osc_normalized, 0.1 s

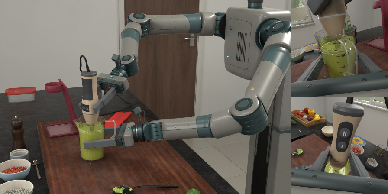R 825 159 239, 73 53 -43, 59 -81 0, 57. L 824 152 109, 91 -38 -18, -39 -92 0, 93. Camera 1060 1477 682, -31 -91 -29, -95 32 1

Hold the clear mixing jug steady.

[0.000, 0.000, -0.003, 0.000, 0.000, 0.000, 0.27, 0.000, 0.000, 0.000, 0.000, 0.000, 0.000, -0.31]
